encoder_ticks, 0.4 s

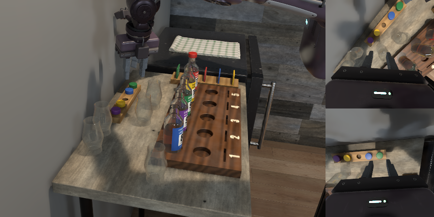R joints 105 21 -123 69 -62 15 140, 641 -174 981, 18 0 -98, 0 -100 0, 38. L joints 103 15 -108 74 -67 14 100, 593 20 1023, 13 -17 -98, -80 -61 0, 38. Torso joints 781. Base. Camera 351 894 1414, 15 -86 -49, -98 -19 4
3243,2292,649,2834,1345,2213,3643,38,3224,2213,819,2889,1289,2210,3181,38,781,0,0,2048

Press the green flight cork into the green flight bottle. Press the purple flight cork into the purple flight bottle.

3196,2276,664,2786,1352,2197,3619,38,3198,2180,819,2833,1290,2165,3353,38,779,0,0,2048
